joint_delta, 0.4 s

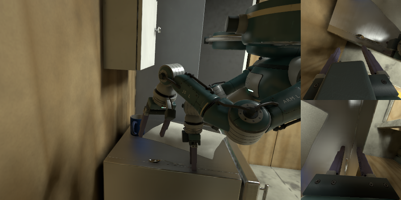R joints 57 -3 -76 71 59 -94 63, 303 33 13, -9 -1 -100, -10 100 0, 36. L joints 61 25 -43 82 60 -93 -24, 457 105 153, 25 -30 -92, -88 -47 -9, 66. Torso joints 603. Camera 369 720 422, 15 -96 -24, -98 -17 4

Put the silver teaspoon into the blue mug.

R517510505499478519491500 L500500500501500500500500
